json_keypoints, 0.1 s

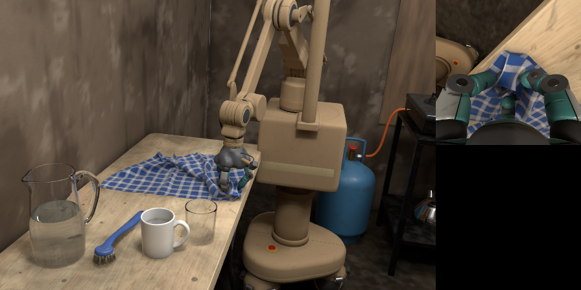R 190 582 45, 0 0 -100, 95 31 0, 42, tips 0 -32 120, 27 16 119, -27 16 119. Camera -14 1713 592, 20 -91 -35, -97 -23 4
{"arm": {"points": [189.7, 582.5, 164.8, 160.6, 572.8, 44.7, 219.5, 591.8, 44.8], "thumb": [0.0, -31.6, 119.6], "index": [26.9, 15.6, 119.2], "middle": [-27.2, 15.7, 119.4]}}

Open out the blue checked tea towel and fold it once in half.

{"arm": {"points": [193.2, 580.7, 193.3, 163.7, 570.9, 73.2, 223.3, 590.2, 73.3], "thumb": [0.0, -32.2, 119.7], "index": [28.0, 16.3, 119.9], "middle": [-27.5, 16.0, 119.5]}}
